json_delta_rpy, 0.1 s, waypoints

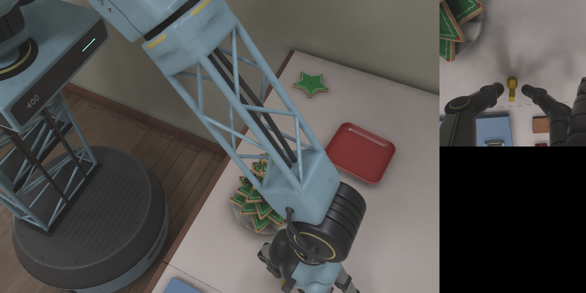R 800 -151 50, 0 0 -100, 98 -21 0, 32, tips 0 -28 176, 30 122 160, 0 27 178, -30 122 160. Camera 746 -380 759, -23 54 -81, 92 39 0

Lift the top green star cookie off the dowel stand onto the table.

{"arm": {"position": {"x": -0.1, "y": 0.0, "z": 5.7}, "rotation": {"roll": 0.1, "pitch": 0.3, "yaw": 0.0}, "thumb": {"thumb_x": 0.0, "thumb_y": -0.3, "thumb_z": -0.1}, "index": {"index_x": 0.0, "index_y": 4.1, "index_z": -4.0}, "middle": {"middle_x": 0.0, "middle_y": 0.1, "middle_z": -0.1}, "ring": {"ring_x": 0.0, "ring_y": 4.1, "ring_z": -4.0}}}
